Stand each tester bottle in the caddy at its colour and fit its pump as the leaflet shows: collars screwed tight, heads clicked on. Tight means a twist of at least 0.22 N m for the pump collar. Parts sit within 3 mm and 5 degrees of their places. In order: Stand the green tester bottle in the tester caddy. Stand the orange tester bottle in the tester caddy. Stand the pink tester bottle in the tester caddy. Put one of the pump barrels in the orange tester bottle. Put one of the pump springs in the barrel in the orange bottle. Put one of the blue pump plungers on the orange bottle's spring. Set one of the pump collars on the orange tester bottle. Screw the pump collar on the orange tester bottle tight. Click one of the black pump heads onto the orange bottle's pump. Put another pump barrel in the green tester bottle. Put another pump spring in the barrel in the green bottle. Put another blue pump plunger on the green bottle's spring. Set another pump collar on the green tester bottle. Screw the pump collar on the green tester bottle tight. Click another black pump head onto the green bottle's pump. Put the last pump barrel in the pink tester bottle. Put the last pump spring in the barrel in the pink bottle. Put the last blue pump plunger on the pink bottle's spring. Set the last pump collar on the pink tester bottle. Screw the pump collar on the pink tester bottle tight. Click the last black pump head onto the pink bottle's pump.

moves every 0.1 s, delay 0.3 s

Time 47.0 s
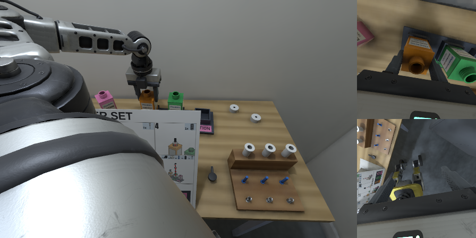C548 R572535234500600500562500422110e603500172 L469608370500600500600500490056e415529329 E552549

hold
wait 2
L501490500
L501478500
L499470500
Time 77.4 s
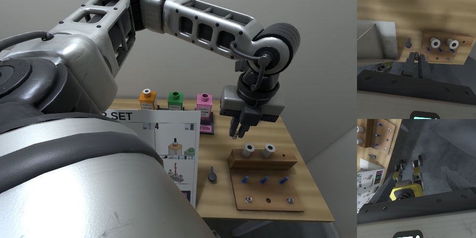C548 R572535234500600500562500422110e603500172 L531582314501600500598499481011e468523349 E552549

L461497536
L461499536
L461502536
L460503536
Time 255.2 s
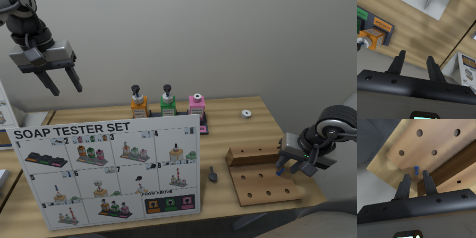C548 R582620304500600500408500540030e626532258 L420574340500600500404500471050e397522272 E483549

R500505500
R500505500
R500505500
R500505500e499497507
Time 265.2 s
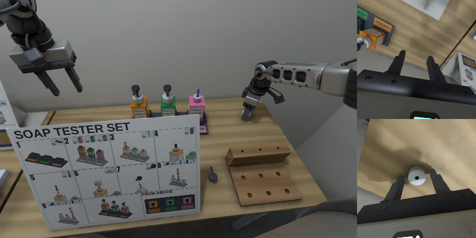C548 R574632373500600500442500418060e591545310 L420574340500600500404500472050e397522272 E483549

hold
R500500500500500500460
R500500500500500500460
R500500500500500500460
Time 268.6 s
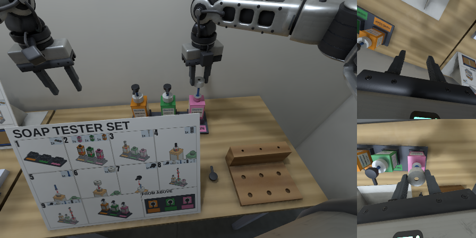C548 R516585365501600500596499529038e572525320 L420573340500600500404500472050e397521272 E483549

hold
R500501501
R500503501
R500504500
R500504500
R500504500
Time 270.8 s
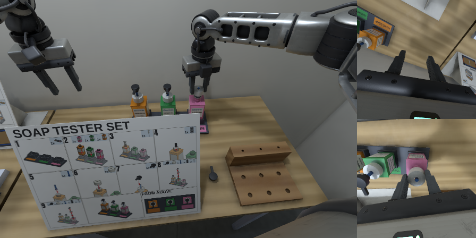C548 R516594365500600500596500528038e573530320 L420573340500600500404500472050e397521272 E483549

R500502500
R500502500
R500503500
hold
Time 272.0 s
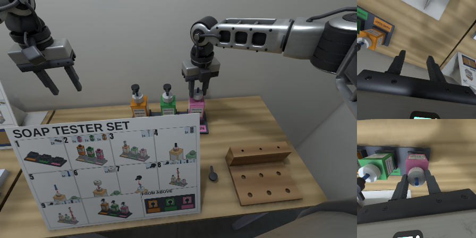C548 R516597365500600500596500528038e572531321 L420573340500600500404500472050e397522272 E483549

R500503500500549501500
R500503500500553501500
R500503500500554500500
R500503500500553500500
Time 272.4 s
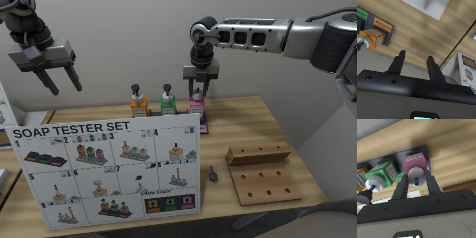C548 R516598365500600500598500482038e572531321 L420574340500600500404500472050e397522272 E483549

R500503500500553501500
R500503500500554501500
R500503500500554500500e500499500
R500503500500554500500
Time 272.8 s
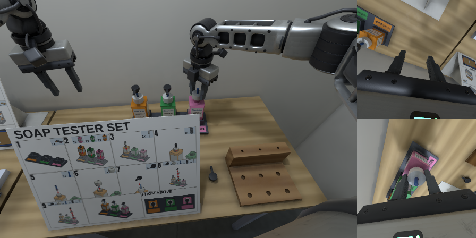C548 R516598365500600500555500417038e572532321 L420574340500600500404500472050e397522272 E483549

R500503501500554500500
R500503501500554500500
R500503501500554500500
R500503501500554500500e501498499
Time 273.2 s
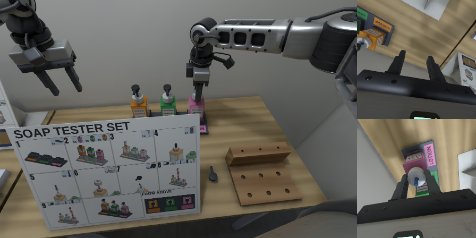C548 R516598365500600500477500403038e572531321 L420574340500600500404500471050e397522272 E483549

R500503501500554500500
R500503500501553500500
R500503500501553500500
R500503501500554500500
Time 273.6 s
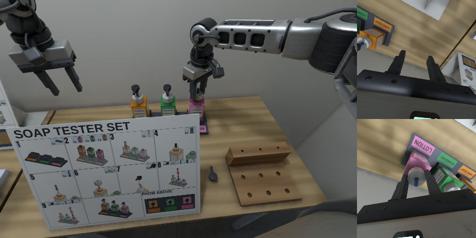C548 R516599365500600499414500449038e572531321 L420574340500600500404500472050e397522272 E483549

R500503501500554500500
R500503501500554500500
R500503501500554500500e500499500
R500503500500554500500
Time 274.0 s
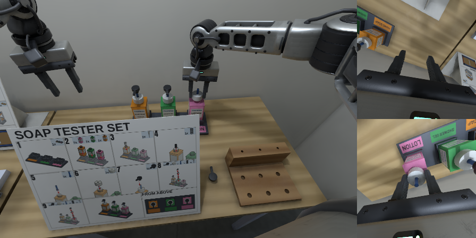C548 R516599365500600500402500517038e572532321 L420574340500600500404500472050e397522272 E483549

R500503500500554500500
R500503501500553500500
R500503500500551500500
R500503500500543501500
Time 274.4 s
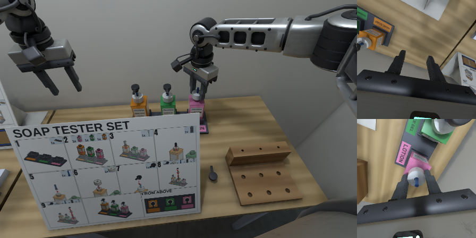C548 R516598365500600500454500589038e572530321 L420573340500600500404500471050e397521272 E483549

R500503500500531501500
R500503500500517500500
hold
hold
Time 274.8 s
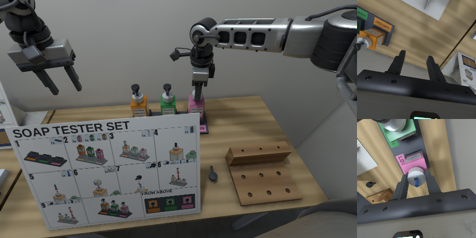C548 R516598365500600500520500598038e572530321 L420573340500600500404500471050e397521272 E483549

R500500500
hold
hold
hold
R500502500500499500515
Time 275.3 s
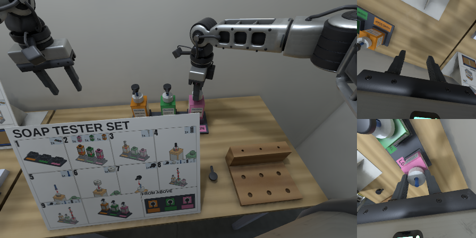C548 R516598365500600500529500596038e572530321 L420573340500600500404500472050e397521272 E483549

R501503500500496500508
R501503500500485500500
R500501500500473500500
R500500500500461500500
R500500500500452500500
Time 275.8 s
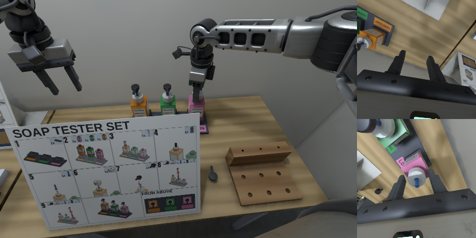C548 R516599365500600500524500597046e572531321 L420573340500600500404500472050e397521272 E483549

R500500500500449500500
R500500500500448500500
R500500500500447500500
R500500500500448500500
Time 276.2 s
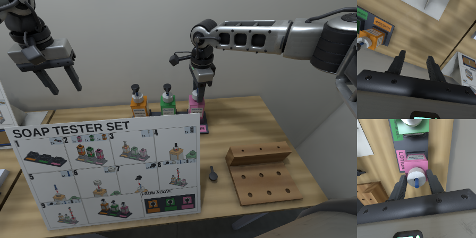C548 R516599365500600500462500592046e572531321 L420573340500600500404500472050e397521272 E483549

R500500501500448500500
R500500501500448500500
R500500500500448500500e500497500
R500500500500447500500
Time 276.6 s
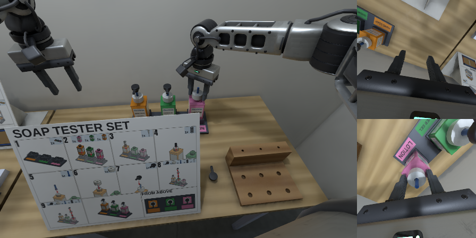C548 R516599365500600500407500537046e572532321 L420573340500600500404500472050e397521272 E483549

R500500500500447500500
R500500500500448500500
R500500500500448501500
R500500500500448501500
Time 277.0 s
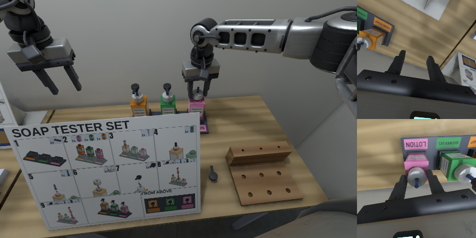C548 R516598365500600500409500459046e572531321 L420573340500600500404500471050e397521272 E483549

R500501500500448500500
R500500500501448500500
R500500500500448500500
R501500500500448500500e500496500
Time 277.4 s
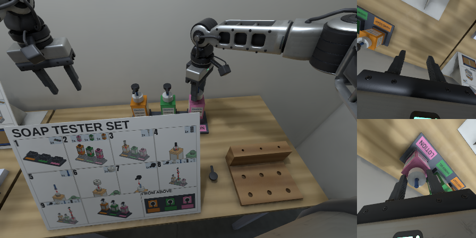C548 R516598365500600500465499406046e572532321 L420573340500600500404500472050e397521272 E483549

R500500500500447500500
R500500500500448500500
R500501500500448500500
R500500500500449500500
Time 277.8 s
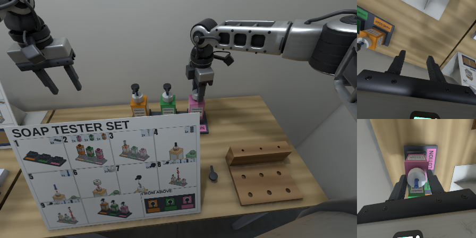C548 R516599365500600500543500410046e572531321 L420573340500600500404500472050e397521272 E483549

R500500500500459500500
R499500500500471500486
R500500500500483500500
R500500500500495500500
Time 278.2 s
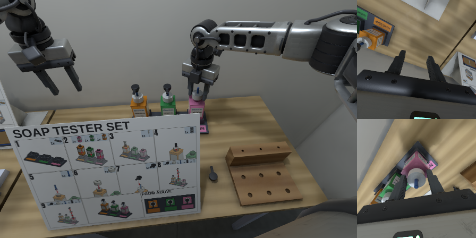C548 R516599365500600500594500465046e572532321 L420573340500600500404500472050e397522272 E483549

R500500500500511500500
R500500500500527500494
R500500500500540500500
R500500500500549500500
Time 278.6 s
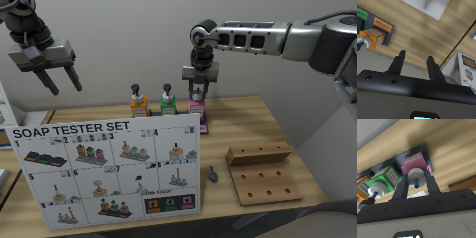C548 R516599365500600500598500483037e572532321 L420573340500600500404500472050e397522272 E483549

R500500500500552500500
R500500500500552500500e500497500
R499500500500553500500
R499500501500553500500
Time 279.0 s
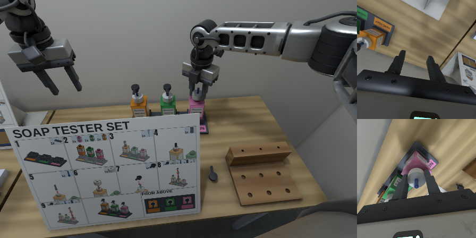C548 R516599365500600500569500427037e572533321 L420573340500600500404500471050e397522272 E483549

R500500501500553500500
R500501500501553500500
R500501500501553500500
R500501500500553501500
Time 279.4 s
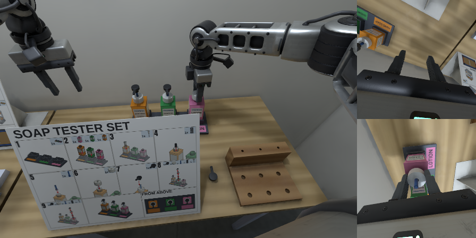C548 R516600365500600499495499400037e571532321 L420574340500600500404500472050e397522272 E483549

R500500501500553500500e500497500
R499500500500552500500
R499500500500552500500
R500500501500553500500
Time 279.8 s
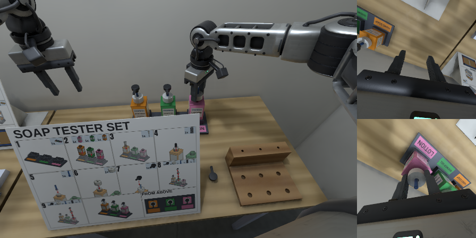C548 R516600365500600499425499434037e572532321 L420574340500600500404500472050e397522272 E483549

R500500501500553500500
R499501500501553500500
R499501500501553500500
R500501500500553500500
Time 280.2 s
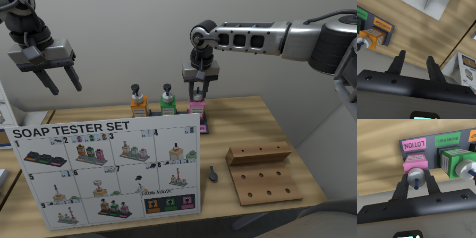C548 R516599365500600499400500509037e572532321 L420573340500600500404500471050e397522272 E483549

R500501501500553501500e501498500
R500501500500553500500
R500501501500553500500
R500501501500551500500
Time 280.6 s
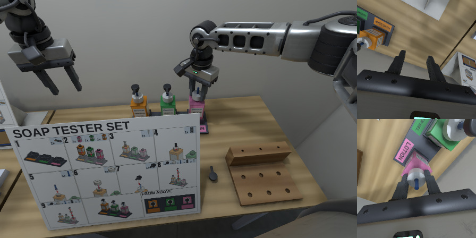C548 R516600365500600500430500571037e572532321 L420573340500600500404500471050e397522272 E483549

R500501500500541500500
R500501500500529500500
R500501500500516500500
hold
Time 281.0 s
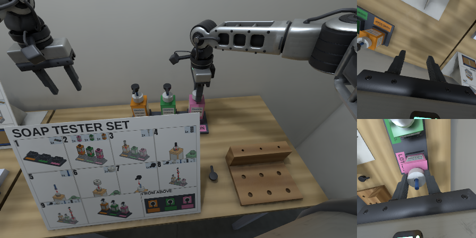C548 R516599365500600500502500600037e572531321 L420573340500600500404500472050e397521272 E483549

hold
R500500500500499500514
R500500500500496500509
R500500500500485500500
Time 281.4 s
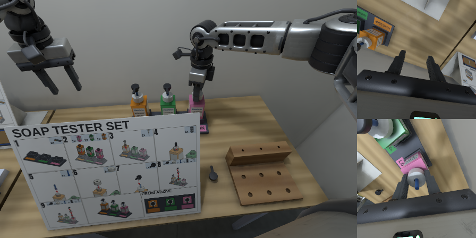C548 R516599365500600500529500596037e572531321 L420573340500600500404500472050e397521272 E483549

R500500500500473501500
R500500500500461501500
R500500500500452500500e501497499
R500500500501448500500
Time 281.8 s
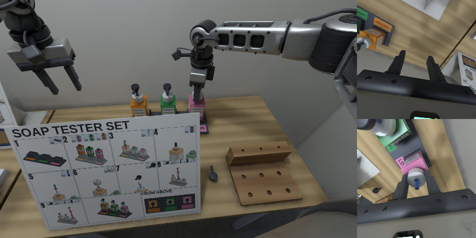C548 R516599365500600500514500599038e572532321 L420573340500600500404500472050e397521272 E483549

R500500501501448500500
R500501500500448500500
R500500500500448500500
R500500500500448500500
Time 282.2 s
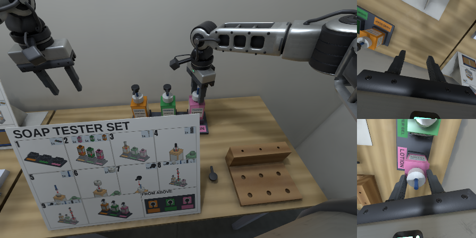C548 R516600365499600500453500588046e572532321 L420573340500600500404500472050e397522272 E483549

R500499500500447500500
R500500500500447500500
R500500500501448500500
R500500500500448500500
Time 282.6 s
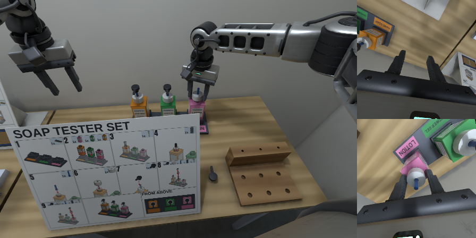C548 R516600365500600500402500518046e572533321 L420574340500600500404500472050e397522272 E483549

R500500500500448500500
R500500500500448500500e500497500
R500500500500448500500
R500500500500448500500
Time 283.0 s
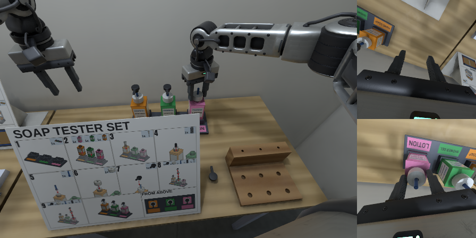C548 R516600365500600500419500442046e572533321 L420573340500600500404500471050e397522272 E483549

R500500500500448500500
R500500500500447500500
R500500500500447500500
R500500500500448500500
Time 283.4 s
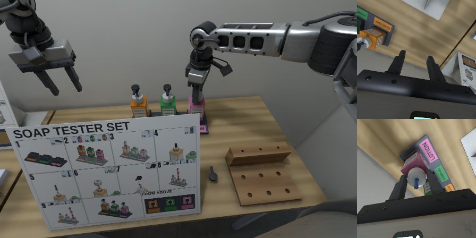C548 R516600365500600500475500403046e572532321 L420574340500600500404500471050e397522272 E483549

R500500500500448500500
R500500500500448500500
R500500500500450500500
R500500500500459500500
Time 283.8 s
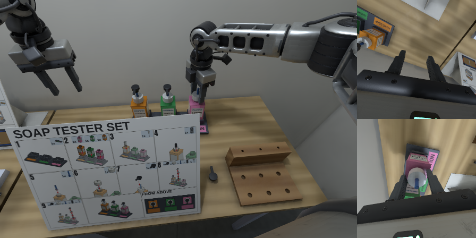C548 R516600365500600500560500420046e572533321 L420574340500600500404500472050e397522272 E483549

R500500500500470500486
R500500500500483500500
R500500500500495500500
R500500500500511500500e499496501
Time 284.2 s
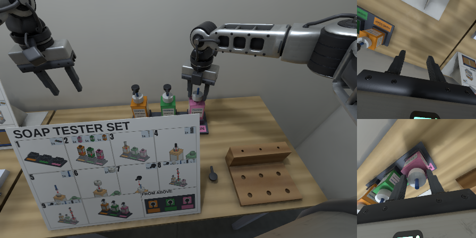C548 R516600365500600500597500476046e572533320 L420574340500600500404500472050e397522272 E483549

R500500500500527500492
R500501500500540500500
R500501500500549500500
R500501500500552500500
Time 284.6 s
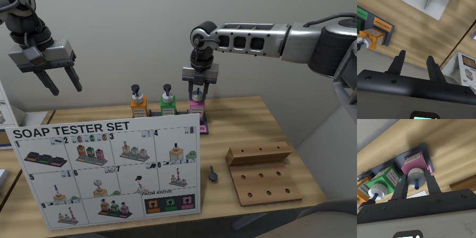C548 R516599365500600500596500473038e572531321 L420573340500600500404500471050e397521272 E483549

R500501500499552500500
R499501500499553500500
R499501500500553500500
R500501500500553500500
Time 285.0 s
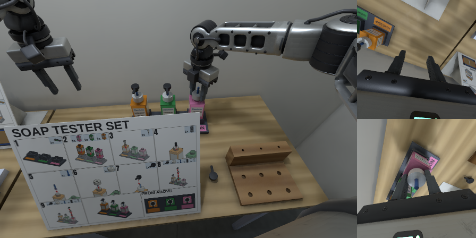C548 R516599365500600500561500421038e572532321 L420572340500600500404500471050e397521272 E483549

R500501500500553501500e501498500
R500501500500553501500
R499501500500553500500
R499501500500553500500
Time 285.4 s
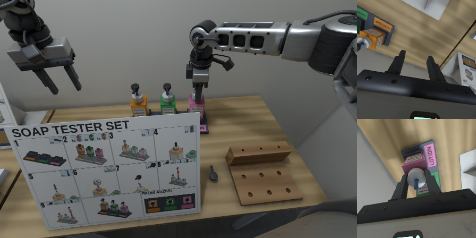C548 R516599365500600500475500403038e572532321 L420573340500600500404500472050e397521272 E483549

R500501501500552500500
R500501501500552501500
R500501501500553501500
R500501501500553500500
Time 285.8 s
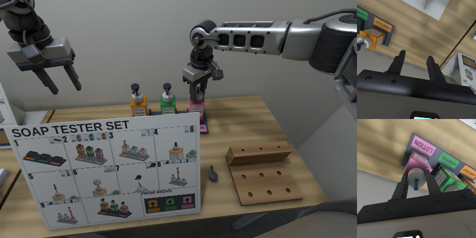C548 R516599365500600500418500442038e572532321 L420572340500600500404500472050e397521272 E483549

R500501501500553500500e501497499
R500501500501553500500
R499501500501553500500
R500501501500553500500
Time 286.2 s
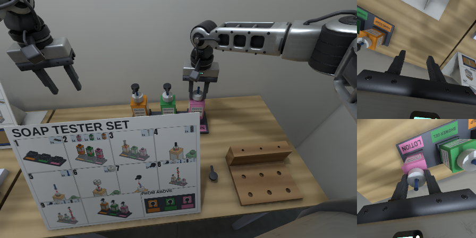C548 R516600365500600499404500528038e572532321 L420573340500600500404500472050e397521272 E483549

R500501501500553501500
R500501501500553500500
R500501501500551500500
R500501501501541500500
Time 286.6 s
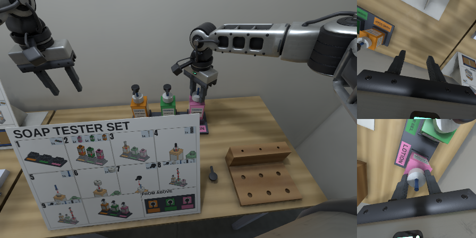C548 R516601365500600499454501589038e572533321 L420574340500600500404500472050e397522272 E483549

R500501501501529500500
R500501501501516500500e499497501
hold
hold
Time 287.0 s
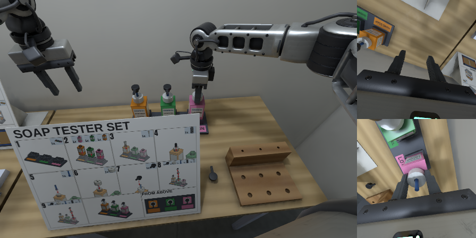C548 R516601365500600500520500598038e572533321 L420573340500600500404500472050e397522272 E483549

R500501501500500501500
hold
R500501501501500500500
hold
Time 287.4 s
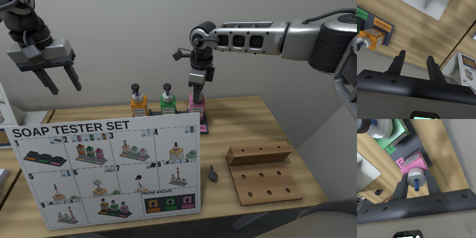C548 R516600365500600499529500596038e571531321 L420573340500600500404500471050e397521272 E483549

hold
R500501501500500500514
R500501501500500500508
R500501500
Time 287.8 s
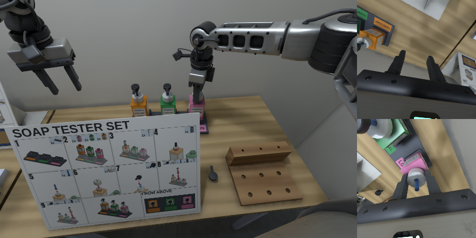C548 R516600365500600500530500595038e571531321 L420573340500600500404500471050e397521272 E483549

hold
R500499500501498500500
R500499500501487500500
R500500500500473500500
